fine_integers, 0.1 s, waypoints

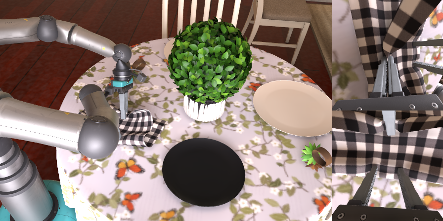R 342 -137 23, 22 12 -97, 50 -87 0, 46. L 422 -89 27, -26 -35 -90, -79 -46 41, 2. Camera 80 -823 821, 42 58 -69, 81 -59 0
34201,-13668,2278,-29532,-7826,-3749,4592,42224,-8878,2652,23568,-13013,-777,215

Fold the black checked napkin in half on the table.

33671,-14104,1858,-29451,-7922,-3747,4600,42219,-8878,2638,23569,-13011,-780,571
